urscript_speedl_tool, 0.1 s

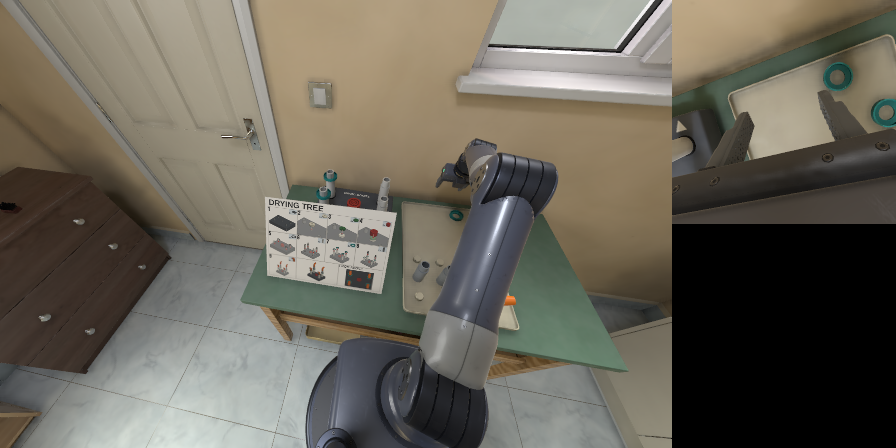R 437 577 663, 9 91 41, 97 0 -23, 72. Base. Head 10 51. Camera 769, 0 77 63, 100 0 0

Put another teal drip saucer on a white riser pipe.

speedl(in_tool([0.023, 0.217, 0.105, -0.01, 0.09, 0.03]), a=5)
rq_move(87)
set_base([0.000, 0.000, 0.00])
set_head([0.00, 0.00])
